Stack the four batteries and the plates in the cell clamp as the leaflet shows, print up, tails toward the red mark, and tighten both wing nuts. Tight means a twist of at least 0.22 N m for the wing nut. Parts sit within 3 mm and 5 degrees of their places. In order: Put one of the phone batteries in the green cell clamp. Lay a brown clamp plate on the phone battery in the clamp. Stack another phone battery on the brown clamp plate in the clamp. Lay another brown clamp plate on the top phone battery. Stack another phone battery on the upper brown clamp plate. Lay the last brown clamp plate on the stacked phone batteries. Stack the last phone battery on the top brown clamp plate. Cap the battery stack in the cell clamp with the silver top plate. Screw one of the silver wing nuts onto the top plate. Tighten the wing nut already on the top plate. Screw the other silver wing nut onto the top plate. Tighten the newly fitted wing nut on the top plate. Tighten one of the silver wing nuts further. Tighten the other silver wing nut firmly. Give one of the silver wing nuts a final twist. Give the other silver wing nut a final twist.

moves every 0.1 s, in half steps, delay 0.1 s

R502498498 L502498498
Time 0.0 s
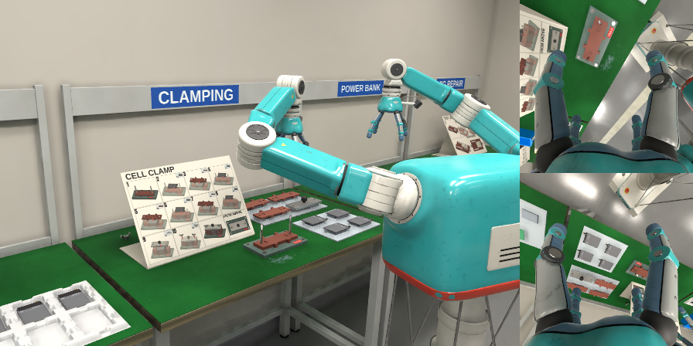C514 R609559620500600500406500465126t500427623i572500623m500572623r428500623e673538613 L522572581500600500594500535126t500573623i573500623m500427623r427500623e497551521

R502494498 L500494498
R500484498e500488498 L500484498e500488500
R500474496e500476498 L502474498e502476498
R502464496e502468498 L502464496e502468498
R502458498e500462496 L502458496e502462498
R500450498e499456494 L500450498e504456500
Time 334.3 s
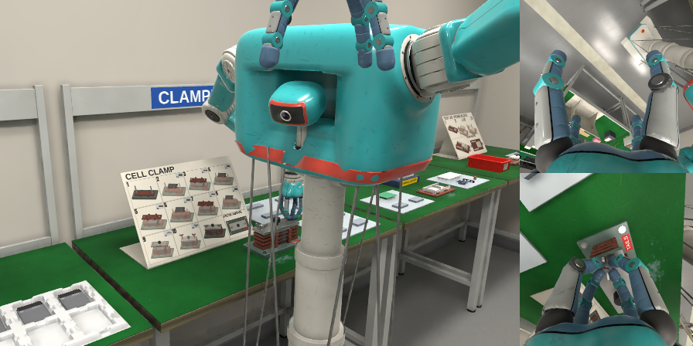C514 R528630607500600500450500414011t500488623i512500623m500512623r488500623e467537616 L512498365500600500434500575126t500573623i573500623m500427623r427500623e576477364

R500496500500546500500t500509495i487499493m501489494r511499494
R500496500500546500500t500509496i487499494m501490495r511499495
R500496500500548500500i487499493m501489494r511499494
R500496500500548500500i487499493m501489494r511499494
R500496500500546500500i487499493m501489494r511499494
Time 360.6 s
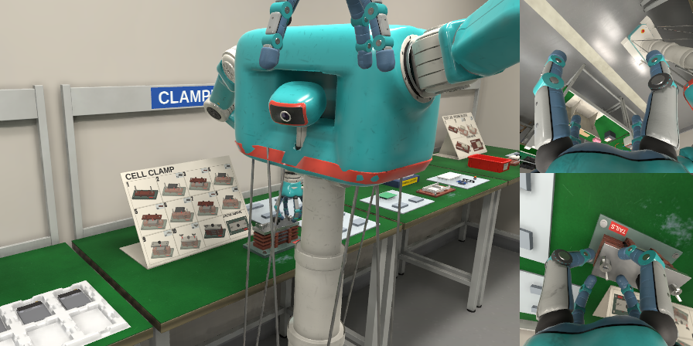C514 R528629606500600500408500460047t500470623i531500623m500530623r469500623e468536617 L512498365500600500434500575126t500573623i573500623m500427623r427500623e577477364

R500496500500442500500
R502490502500462500500
R500482502500476500500
R498474502500474500500
R496472500500468500500
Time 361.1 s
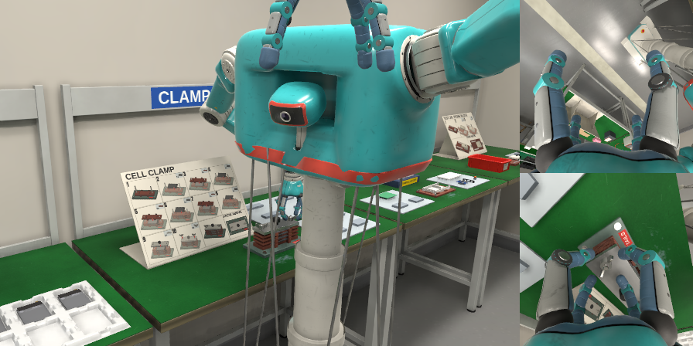C514 R528628607500600500439500421047t500470623i531500623m500530623r469500623e465539614 L512498365500600500434500575126t500573623i573500623m500427623r427500623e576477364

R494472497500466500500
R491476493500464500500
R487480489500464500500
R482484482500464500500
R475488476500464500500
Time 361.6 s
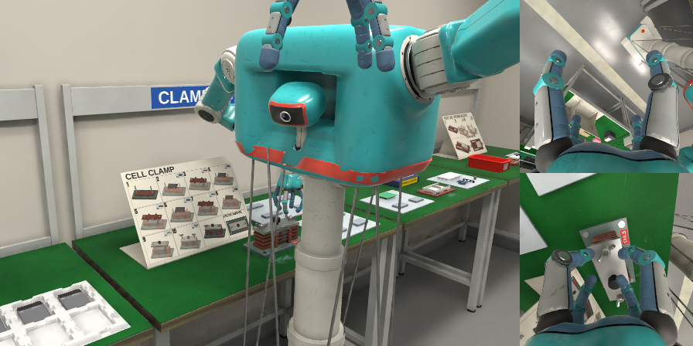C514 R525622605500600500468500405047t500470623i531500623m500530623r469500623e461537614 L512498365500600500434500575126t500573623i573500623m500427623r427500623e576477364

R465492472500464500500
R456494466500466500500e466488487
R451498459500464500500
R449500457500464500500
R451500457500464500500
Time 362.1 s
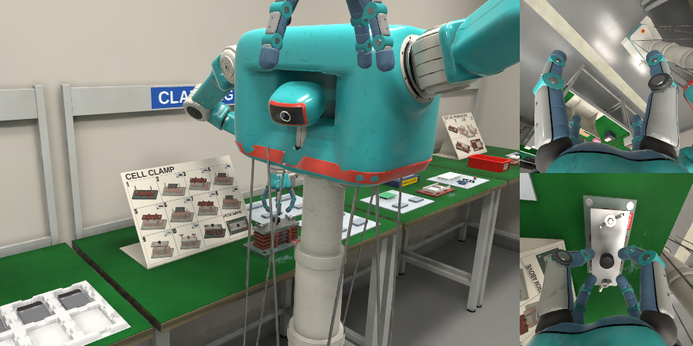C514 R515620596500600500502500400047t500470623i531500623m500530623r469500623e451534610 L512498365500600500434500575126t500573623i573500623m500427623r427500623e577477364

R458500464500464500500
R469500473500464500500
R476504478498464500500
R480510480498466500500
R484514486500466500500
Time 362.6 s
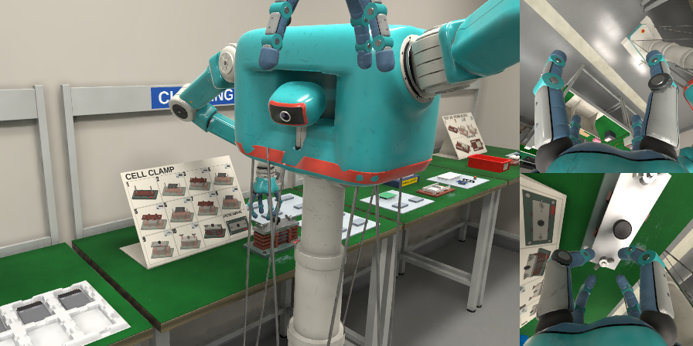C514 R504621587501600500536500407047t500470623i530500623m500530623r469500623e442534604 L512498364500600500434500575126t500573623i573500623m500427623r427500623e577477364

R489516491500464502500
R496518496500464502500
R500520498500464500500
R500518500500472500500
R500512500500480500500
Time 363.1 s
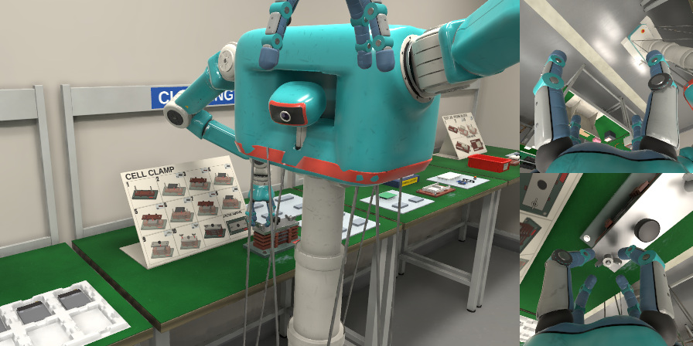C514 R502627585500600500565500424047t500470623i530500623m500530623r469500623e439539598 L512498364500600500434500575126t500573623i573500623m500427623r427500623e577477364

R500506500
hold
R500496500500500500500
R500496500
hold
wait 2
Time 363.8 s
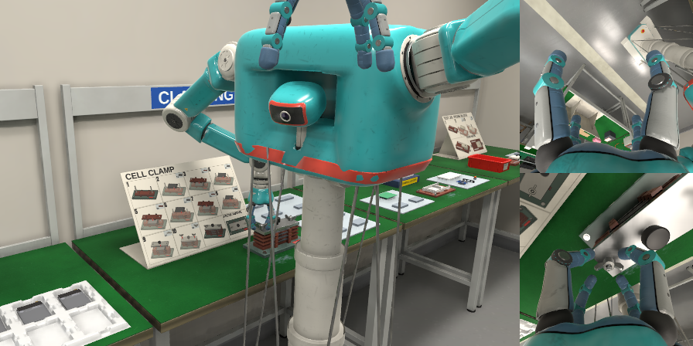C514 R502629585500600500572500431047t500470623i530500623m500530623r469500623e439541596 L512498364500600500434500575126t500573623i573500623m500427623r427500623e577477364

hold
hold
R502498502
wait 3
R504502504
R507504505
R504502504
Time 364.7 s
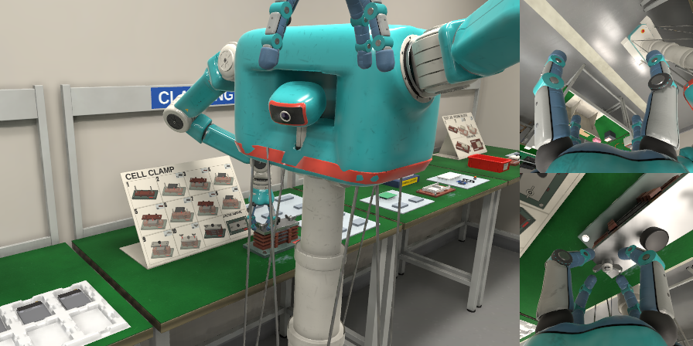C514 R502630585500600500572500431047t500470623i530500623m500530623r469500623e439542596 L512498364500600500434500575126t500573623i573500623m500427623r427500623e577477364

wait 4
R502496500
Rt500504500i495500500m500497500r504500500
Ri494500500m500496500r505500500
R500496500t500505500i494500500m500496500r505500500
Rt500504500i494500500m500496500r505500500
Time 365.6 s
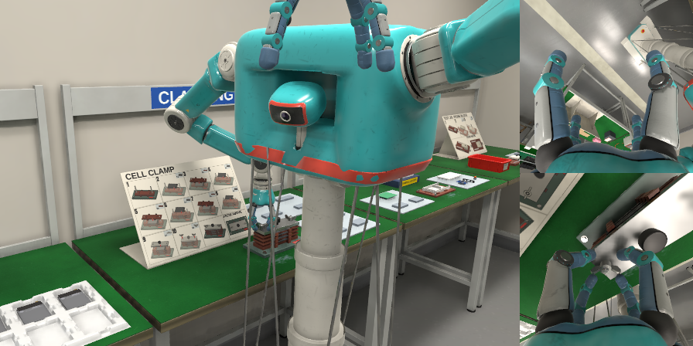C514 R503630585500600500572500431043t500473623i527500623m500529623r472500623e440542596 L512498364500600500434500575126t500573623i573500623m500427623r427500623e577477364

Rt500504500i494500500m500496500r505500500
Rt500504500i494500500m500496500r505500500
Rt500504500i494500499m500496500r505500500
Rt500504500i494500499m500496500r505500500
Rt500505500i494500500m500496500r505500500
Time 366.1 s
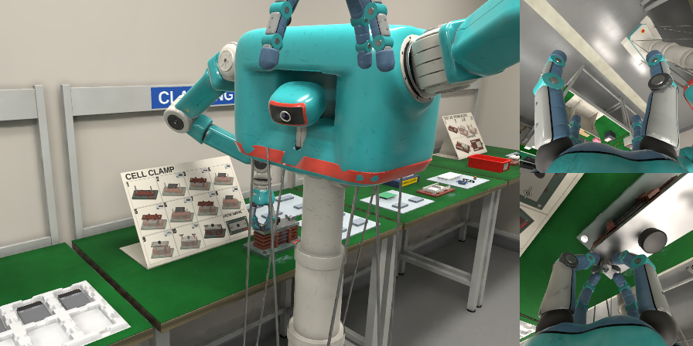C514 R503630585500600500572500431031t500479623i519500623m500523623r479500623e440542596 L512498364500600500434500575126t500573623i573500623m500427623r427500623e577477364

Rt500505500m500496500r505500500
Rt500505500i495500500m500496500r505500500
Rt500505500i494500500m500496500r506500500
Rt500505500i499500499m500496500r506500499
Rt500499500i500500499m500496500r501500499
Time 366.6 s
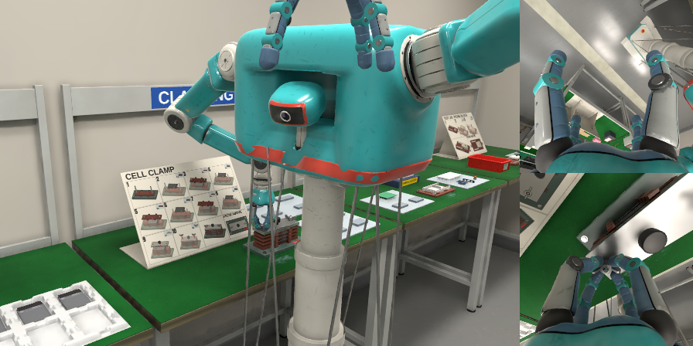C514 R503630585500600500572500431018t500486623i513500624m500517623r485500624e440542596 L512498365500600500434500575126t500573623i573500623m500427623r427500623e577477364

Rm500495500
Rm500495500
Rm500497500
Rt500506497i491500496m500493496r508500496
Rt500512495i484500492m500486492r516500492
Rt500515493i480500488m500481488r520500489
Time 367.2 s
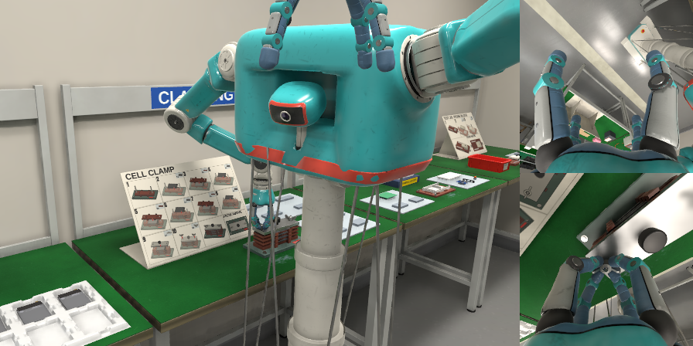C514 R503630585500600500572500431013t500486623i513500623m500512623r486500623e440542596 L512498364500600500434500575126t500573623i573500623m500427623r427500623e577477364

Rt500513493
R500496502500502500500r519500489
R500496500500512500500
R500496500500528500500
R500496502500544500500
R500496502500558500500
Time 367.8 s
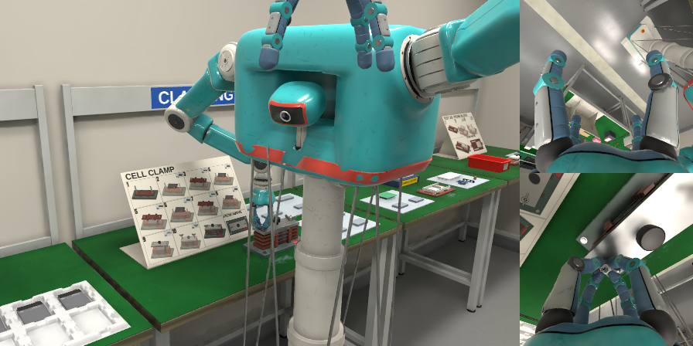C514 R503630585500600500564500423011t500487623i512500622m500512622r487500623e440541598 L512498364500600500434500575126t500573623i573500623m500427623r427500623e577477364

R500496502500564500500
R500496502500564500500
R502496502500564500500
R502494502500564500500
R502494502500562500500
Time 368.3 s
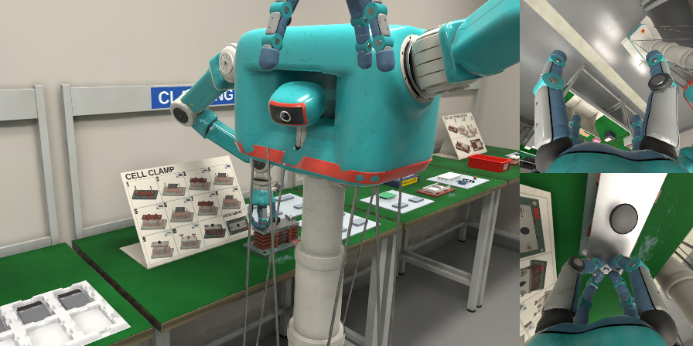C514 R503630585500600500511500401011t500488622i512500622m500512622r488500622e444537604 L512498364500600500434500575126t500573623i573500623m500427623r427500623e576477364

R502496502500564500500
R502494502500564500500
R502494502500564500500
R502496502500562500500
R502494502500562500500
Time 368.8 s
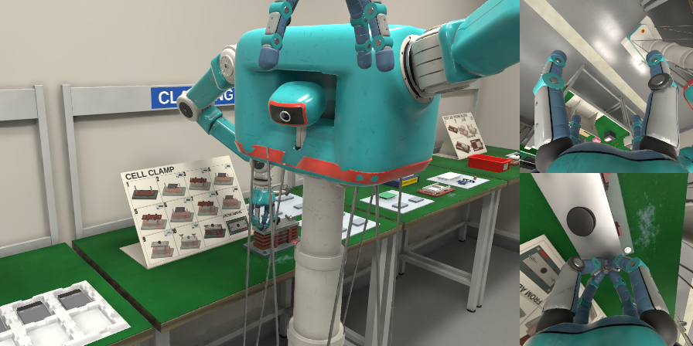C514 R503630585500600500452500412011t500488622i512500622m500512622r488500622e449534609 L512498364500600500434500575126t500573623i573500623m500427623r427500623e576477364

R502494502500564500500
R502496502500564498500i482501489m500483489r519501489
R502496502500564498500i482501489r519501489
R502494502500564500500i482501489m500483490r519501489
R502494502500564500500i482502489r518502489
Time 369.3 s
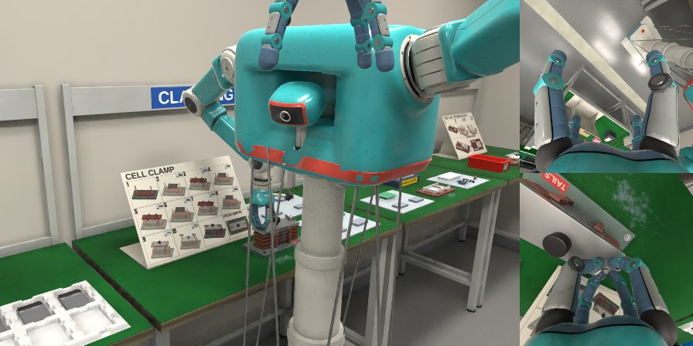C514 R502630585500600500411500455011t500488622i512500622m500512622r488500622e453531613 L512498364500600500434500575126t500573623i573500623m500427623r427500623e576477364

R502496502500564500500i482502489r518502489
R502496502500564500500i481502489r518502489
R502496502500564500500i481502489r518502489
R502496502500564500500i482502489r518502489
R504496502500562500500i481502489r518502489
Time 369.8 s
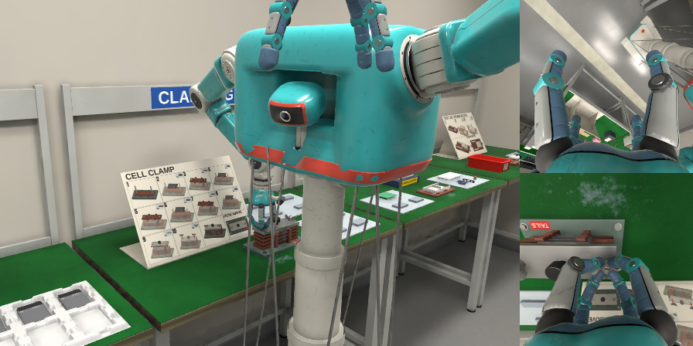C514 R502630585500600500401500514011t500488622i512500623m500512622r488500622e458528616 L512498364500600500434500575126t500573623i573500623m500427623r427500623e576477364

R504496500500562500500i481502489r518502489
R502496500500564500500i481502488r518502489
R502496500500564500500i481502488r518502489
R502496500500564500500i481502489r518502489
R502496500500564500500i482502489r518502489
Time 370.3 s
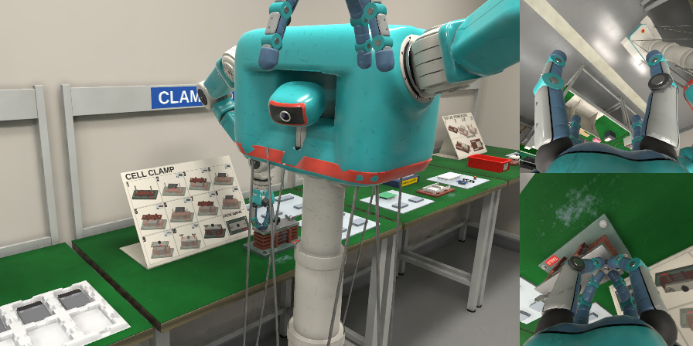C514 R503630585500600500427500568011t500488622i512500622m500512622r488500622e463526619 L512498365500600500434500575126t500573623i573500623m500427623r427500623e576477364

R502496500500564500500i482503489r518503489
R502496500500564500500i481503489r518503489
R502496500500564500500i481503489r518503489
R504494500500564500500i482503489r518503489
R504494500500564500500i481503488r518503489
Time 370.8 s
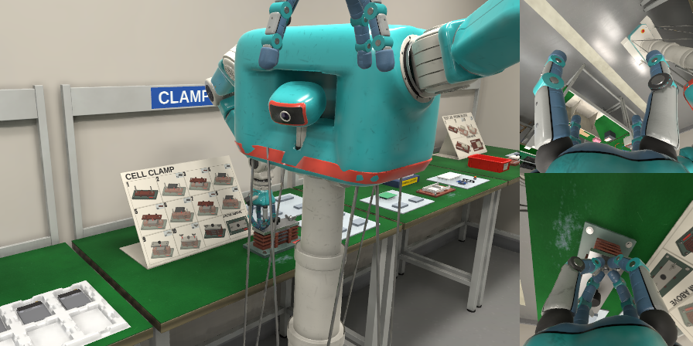C514 R503630585500600500479500598011t500488622i512500622m500512622r488500622e469523622 L512498365500600500434500575126t500573623i573500623m500427623r427500623e576477364

R502496500500564500500i481503488r518503489
R502496500500560500500i481503488r518503489e513496505
R502494500500544500500i482503489r518503489
R502494500500530500500i482503489r518503489
R502496500500524500500i481503489r518503489e500500500
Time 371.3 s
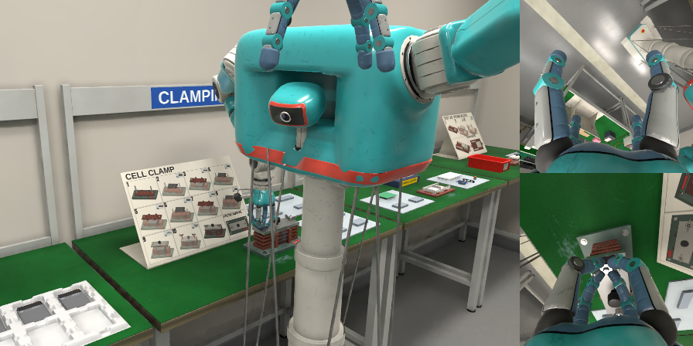C514 R503630585500600500533500594011t500488622i512500622m500512622r488500622e474522624 L512498365500600500434500575126t500573623i573500623m500427623r427500623e576477364

R502494500500522500500i481503488r518503489
R502494500500520500500i482503489r518503489e496500498
R504496500500520500500i481503489r518503489
R502494500500520500500i482503489r518503489e500500500
R502494500500522500500i482503489r518503489e496500498
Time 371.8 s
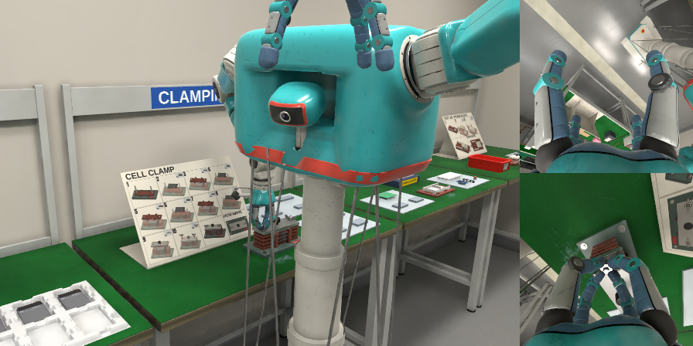C514 R503630585500600500552500586011t500488622i512500622m500512622r488500622e474522624 L512498365500600500434500575126t500573623i573500623m500427623r427500623e576477364

R502494500500522500500i481503488r518503489
R502494500500522500500i481503488r518503489
R502494500500522500500i481503488r518503489e498500500
R502494500500522500500i481504488r518504489
R502494500500520500500i481504488r518504489e494500497
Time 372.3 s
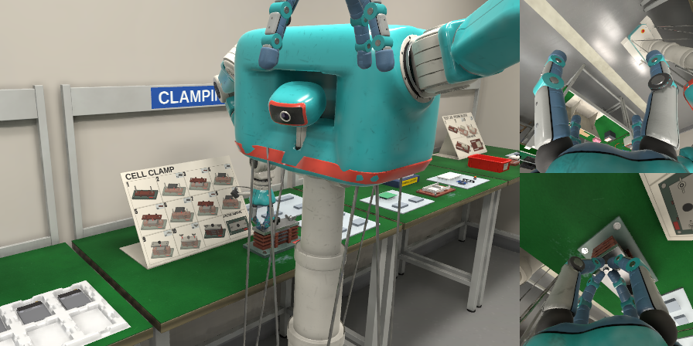C514 R503630585500600500568500573011t500488622i512500622m500512622r488500622e474522624 L512498365500600500434500575126t500573623i573500623m500427623r427500623e576477364

R502494500500522500500i481504488r518504489
R502494500500522500500i481504488r518504489
R502494500500522500500i482504489r518504489e498500500
R502494500500522500500i482504489r518504489
R500498500500492500500i482504489r518504489e504498502
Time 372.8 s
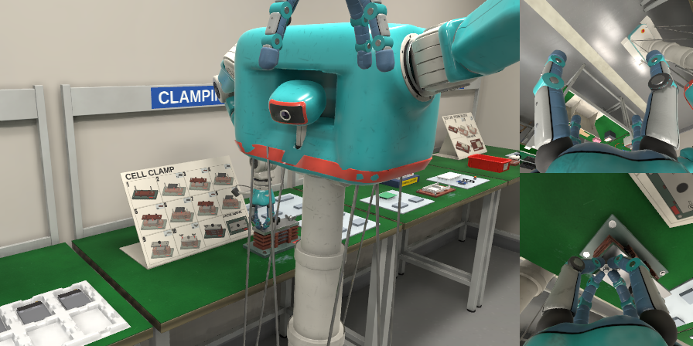C514 R503630585500600500580500560011t500488622i511500622m500512622r488500622e474522624 L512498365500600500434500575126t500573623i573500623m500427623r427500623e577477364

Ri481504488r518504489
Ri481504488r518504489
Ri481504488r518504489
Ri482504489r518504489 L500498500
Rt500518488i474504481m501476483r526504481
Rt500521485i470504476m500471478r530504476
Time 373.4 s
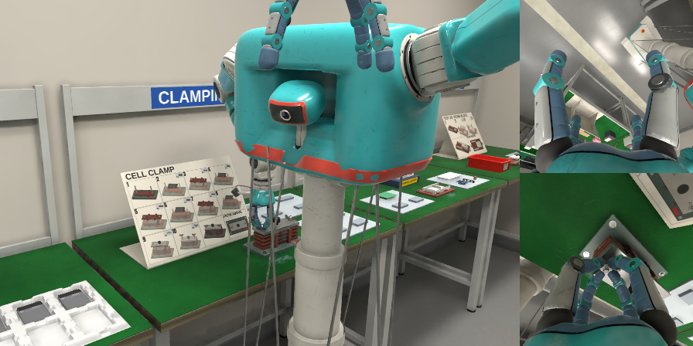C514 R503630585500600500580500561011t500488622i511500622m500512622r488500622e474522624 L512498364500600500434500575126t500573623i573500623m500427623r427500623e577477364

Rt500521485i469504476r530504476
Ri470504476r530504476
Rt500521486i470504476r530504476
Ri470504476r530504476
Ri470504476r530504476
R502494500500502500500i470504476r530504476
R502492500500506500500i470504476r530504476
R502492500500510500500i470504476m500471478r530504476
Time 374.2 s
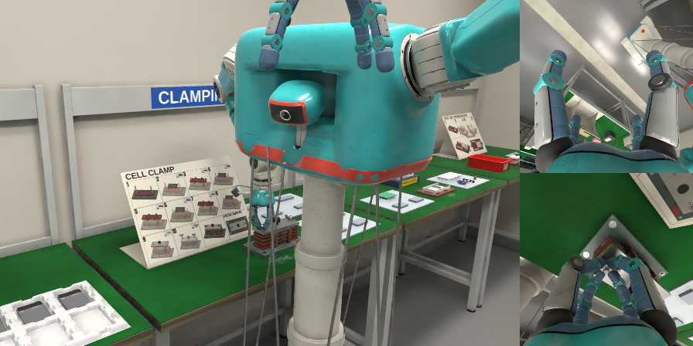C514 R503630585500600500580500560010t500488622i511500622m500511622r489500622e475522624 L512498365500600500434500575126t500573623i573500623m500427623r427500623e577477364

R502492500500510500500i470504476r530504476e496498500
R500492500500508500500i470504476r530504476
Ri470504476r530504476
R500492500500502500500i470504476r530504476
Ri470504476r530504476
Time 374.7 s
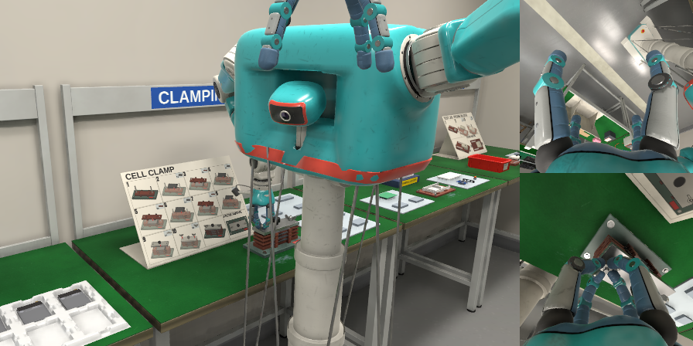C514 R503630585500600500584500554010t500488622i511500622m500511622r489500622e474522624 L512498365500600500434500575126t500573623i573500623m500427623r427500623e577477364

Ri470504476r530504476
Ri470504476r530504476
Rt500520486i470504476m500470477r530504476
R502492500500504500500i470504476r530504476
R502492500500508500500i470504476r530504476
R502492500500510500500i470504476r530504476
R500492500500512500500i470504476r530504476e494498499
R500492500500510500500i470504476r530504476
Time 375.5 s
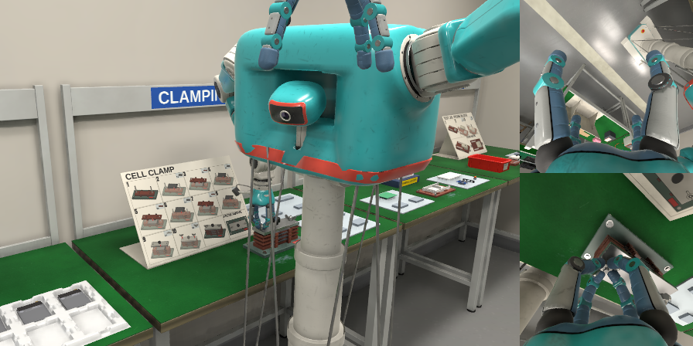C514 R503630585500600500586500550009t500488622i511500622m500511622r489500622e475522624 L512498365500600500434500575126t500573623i573500623m500427623r427500623e577477364

Ri470504476r530504476
Ri470504476r530504476
Ri470504476r530504476
Ri470504476r530504476
Ri470504476r530504476
Ri470505476r530505476
R500492500500504500500i470505476r530505476
R500492500500508500500i470505476r530505476
R500492500500512500500i470505476r530505476
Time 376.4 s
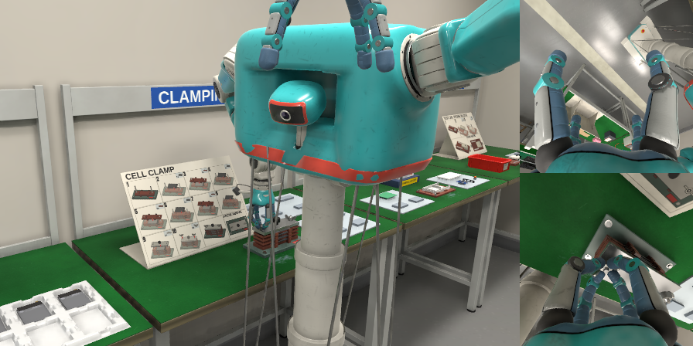C514 R503630585500600500589500546009t500488622i511500622m500511622r489500622e474522624 L512498365500600500434500575126t500573623i573500623m500427623r427500623e577477364

R502492500500512500500i470505476r530505476e496498498
R502492500500510500500t500520487i470505476r530505476
Ri470505476r530505476
Ri470505476r530505476
Ri470505476r530505476
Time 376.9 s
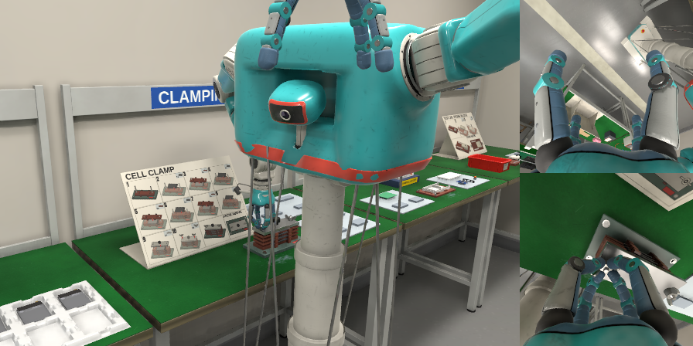C514 R503630585500600500592500539009t500488622i511500622m500511622r489500622e474522624 L512498365500600500434500575126t500573623i573500623m500427623r427500623e577477364

Ri470505476r530505476
Ri470505476r530505476
Ri470505476r530505476
R502492500500502500500i470505476r530505476
R502492500500508500500i470505476r530505476
R502492500500512500500i470505476r530505476
R502492500500512500500i470505476r530505476e494498499
R502492500500510500500i470505476r530505476
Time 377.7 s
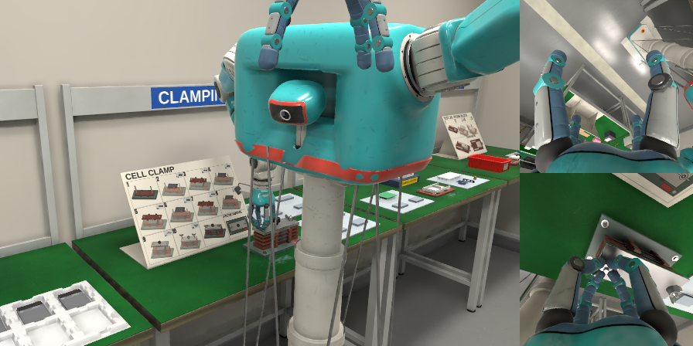C514 R503630585500600500594500533010t500488622i511500622m500511622r489500622e475522624 L512498365500600500434500575126t500573623i573500623m500427623r427500623e577477364

Ri470505476r530505476
Ri470505476r530505476
Ri470505476r530505476
Ri470505476r530505476
Ri470505476r530505476
Ri470505476r530505476
R502492500500504500500i470505476r530505476
R502492500500510500500i470505476r530505476
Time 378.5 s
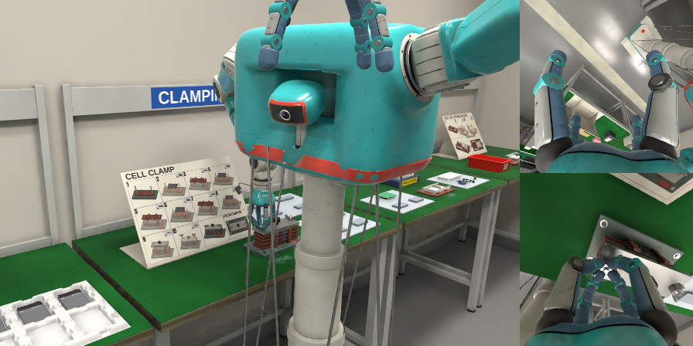C514 R503630585500600500595500530010t500488622i511500622m500511622r489500622e474522624 L512498365500600500434500575126t500573623i573500623m500427623r427500623e577477364

R500492500500514500500i470505476m500470476r530505476
R500492500500514500500i470505476r530505476e494498499
R500492500500510500500i470505476r530505476
Ri470505476r530505476
Ri470506476r530505476
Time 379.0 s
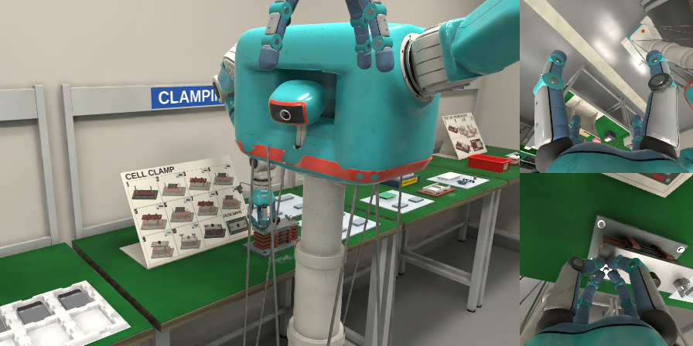C514 R503630585500600500598500521009t500488622i511500622m500511622r489500622e474522624 L512498365500600500434500575126t500573623i573500623m500427623r427500623e577477364

Ri470506476r530505476
Ri470506476r530506476
Ri470506476r530506476
Ri470506476r530506476
R500492500500504500500i470506476r530506476
R500492500500510500500i470506476r530506476
R500492500500514500500i470506476r530506476
R500492500500514500500i470506476m500470477r530506476e496498500
R500492500500512500500i470506476r530506476
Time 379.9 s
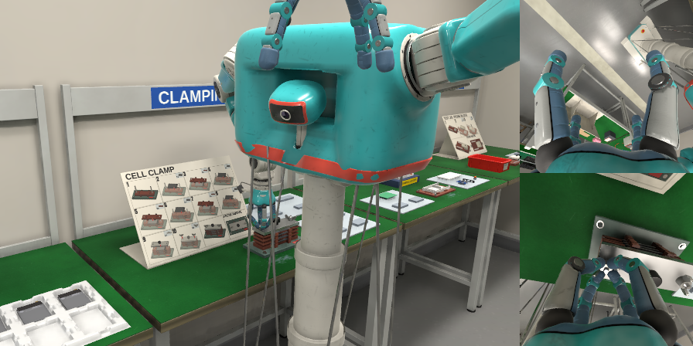C514 R503630585500600500599500515009t500488622i511500622m500511622r489500622e475522624 L512498365500600500434500575126t500573623i573500623m500427623r427500623e577477364

Ri470506476r530506475
Ri470506476m500469476r531506475
Rt500519487i470506476r530506475
Ri470506476r530506475
Ri470506476r530506475
Ri470506476r530506475
R500492500500504500500i470506476r530506475
R500492500500510500500i470506476r530506475
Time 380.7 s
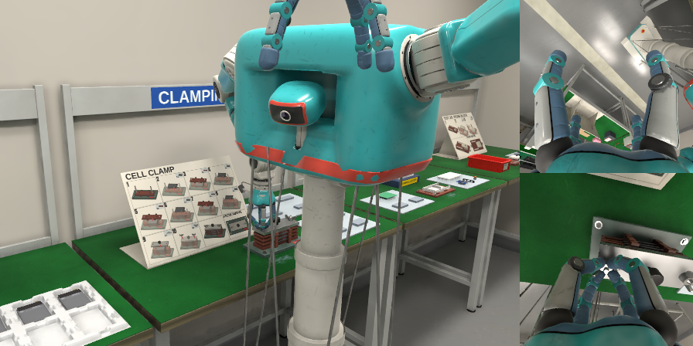C514 R503630585500600500599500510009t500488622i510500622m500511622r489500622e474522624 L512498365500600500434500575126t500573623i573500623m500427623r427500623e577477364

R500492500500514500500i470506476r530506475e498496500
R500492500500514500500i470506476r530506475
R500492500500510500500i470506476m500470477r530506476e494498499
Ri470506476r530506476
Ri470506476m500469476r530506475
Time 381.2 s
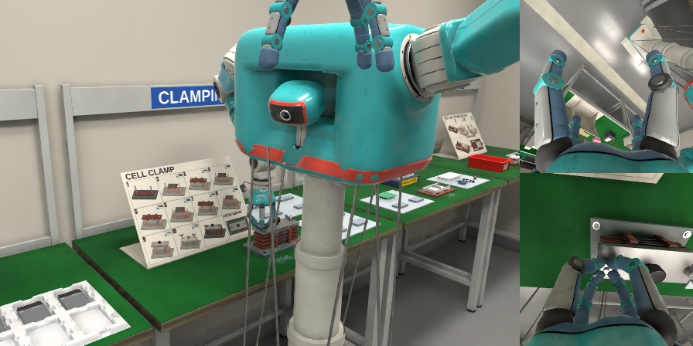C514 R503630585500600500600500500010t500488622i510500622m500511622r489500622e474522624 L512498365500600500434500575126t500573623i573500623m500427623r427500623e577477364

Ri470506476r530506475
Ri470506476m500470476r530506475
Ri470506476r530506475
Ri470506476r530506475
R500492500500504500500i470507476r530506475
R500492500500510500500i470507476r530506475
R500492500500514500500i470507476r530506475
R500492500500516502500i470507476r530506475e500496500
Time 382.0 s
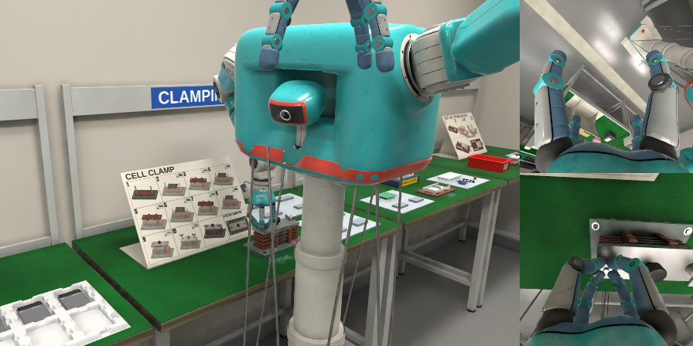C514 R503630585500600500600500496009t500488622i510500622m500511622r489500622e474522624 L512498365500600500434500575126t500573623i573500623m500427623r427500623e577477364

R500492500500512502500i470507476r530507475
Ri470507476r530507475
Ri470507477m500470477r530507476
Ri470507477r530507476
Ri470507476r530507475
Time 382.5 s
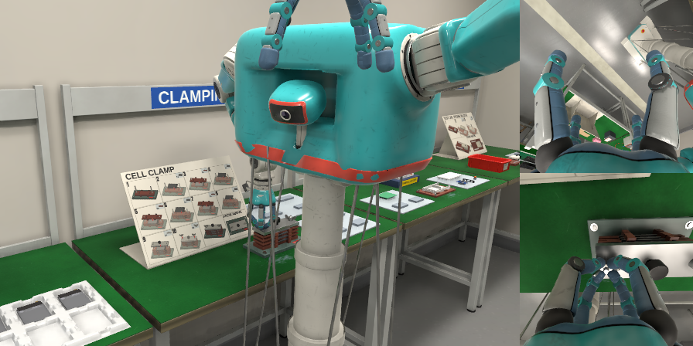C514 R503630585499600500599501489010t500488622i510500622m500511622r489500622e475522624 L512498365500600500434500575126t500573623i573500623m500427623r427500623e577477364

Ri470507476r530507475
Ri470507476r530507475
R500492500500504500500i470507476r530507475
R500492500500510500500i470507476r530507475
R500492500500512500500i470507476r530507475
R500492500500514500500i470507476r530507475
R500492500500512500500i470507476r530507475
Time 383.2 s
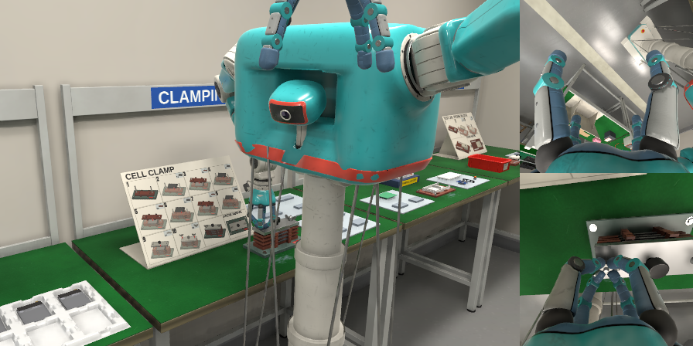C514 R503630585499600500599500484010t500488622i510500622m500511622r489500622e475522624 L512498365500600500434500575126t500573623i573500623m500427623r427500623e577477364

Ri470507476r530507475
Ri470507476r530507475
Ri470507476r530507475
Ri470507476r530507475
Ri470507476r530507475
Ri470507476r530507475
R500492500500504500500i470507476r530507475
